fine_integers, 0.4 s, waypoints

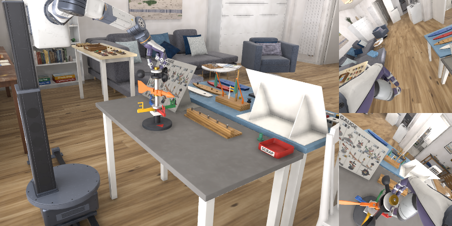R 441 -468 314, -1 0 -100, 99 -13 -1, 32, tips 10 23 124, 24 71 125, 6 70 125, -10 42 57, -22 41 52. L 419 402 513, 5 -13 -99, -94 -35 0, 0, tips 15 -38 125, 16 -56 126, 6 -44 74, -10 -40 66, -22 -39 59. Base. Camera -225 -1683 598, 49 80 -36, 85 -52 0
44063,-46793,31429,-23572,-20759,109,3232,1005,2314,12373,2434,7084,12537,556,7009,12494,-1030,4242,5717,-2217,4086,5184,41884,40183,51273,25081,-17455,1802,0,1513,-3832,12460,1602,-5574,12579,628,-4354,7442,-965,-4042,6619,-2164,-3938,5902,0,0,0

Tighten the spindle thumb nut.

44117,-46944,31481,-17621,-25985,156,3712,1513,2042,12431,2334,7292,12540,600,7342,12495,-1029,3970,6394,-2123,3945,5793,41870,40168,51281,25082,-17456,1803,45,1447,-3856,12444,1578,-5582,12579,628,-4358,7455,-973,-4084,6555,-2129,-3926,5925,1,-25,0
